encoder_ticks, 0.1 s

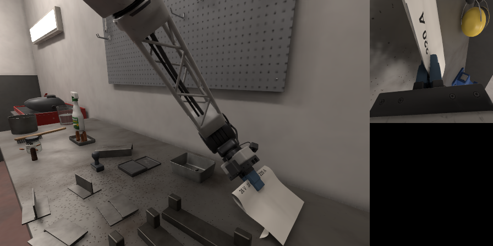R joints 1 8 27 102 -60 63 40, 753 -154 963, -3 -77 -64, -2 -64 77, 2. Camera 266 -311 1266, 72 65 -24, 67 -74 0
2056,2137,2354,3213,1371,2763,2502,2

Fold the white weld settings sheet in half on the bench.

2064,2120,2338,3212,1381,2776,2467,0
